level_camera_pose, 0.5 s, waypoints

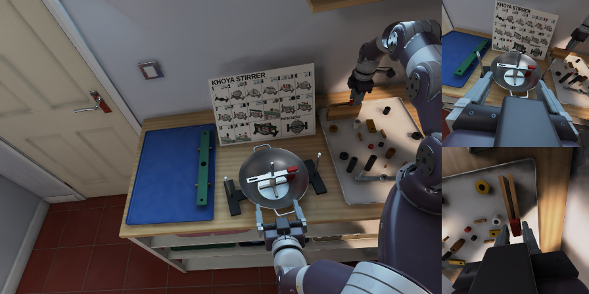R 414 829 774, 0 100 0, -2 0 100, 29. L 35 709 283, -5 40 91, 100 0 5, 94. Base. Camera 937, -14 80 58, 98 18 0
R603707444500600500498500600029 L509677321495540591600500505094 B500500500

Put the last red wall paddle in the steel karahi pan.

R603710443500600500498500600029
